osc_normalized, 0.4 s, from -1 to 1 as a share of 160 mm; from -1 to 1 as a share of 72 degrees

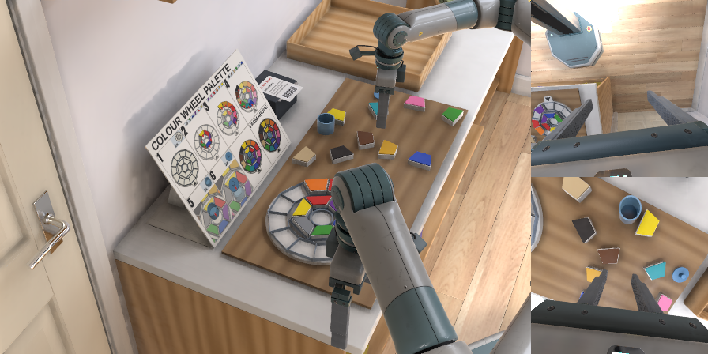R 560 -364 82, 0 0 -100, 18 -98 0, 56. L 404 446 334, 0 0 -100, 0 100 0, 128. Base. Camera 236 1160 1302, 29 -67 -68, -93 -38 -3

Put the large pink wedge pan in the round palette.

[-0.226, -0.661, -0.055, 0.001, -0.006, -0.076, 0.12, -0.001, -0.002, 0.001, 0.000, 0.000, 0.000, -1.00, 0.000, 0.000, 0.000]
